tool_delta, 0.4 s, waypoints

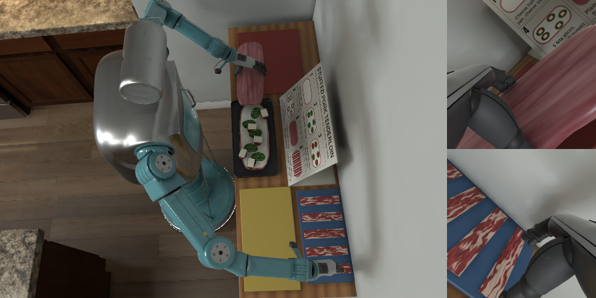R 221 1450 118, 0 100 0, 100 0 4, 96, tips 15 -13 123, 21 106 124, 4 106 125. L -10 1445 961, 20 98 -4, -97 20 9, 96, tips 16 20 118, 22 -111 121, 2 -107 122. Base. Camera 2367, -9 92 38, 100 9 0

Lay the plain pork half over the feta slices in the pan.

R500499500t500500500i500499500m500500500 L430544504506499496500t498496501i500503501m500513501 B500500500
